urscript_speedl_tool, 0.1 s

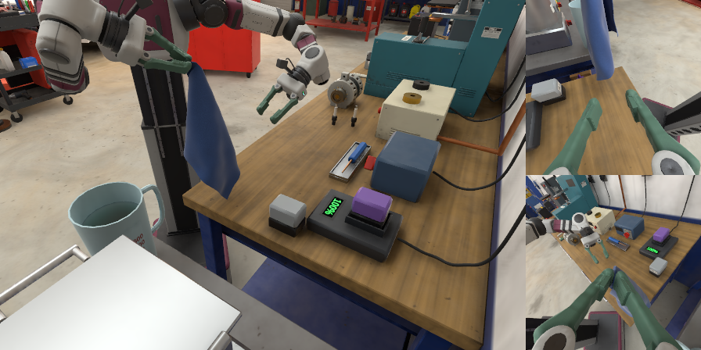R -163 191 650, 78 51 35, 6 51 -86, 2. L 18 380 819, -65 58 -49, -69 -18 70, 40. Camera 1453, 0 59 81, 100 0 0

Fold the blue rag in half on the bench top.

speedl(in_tool([0.005, -0.003, -0.004, 0.01, 0.03, 0.85]), a=5) # right
rq_move(255) # right
speedl(in_tool([0.000, 0.000, 0.000, 0.00, 0.00, 0.00]), a=5) # left
rq_move(154) # left
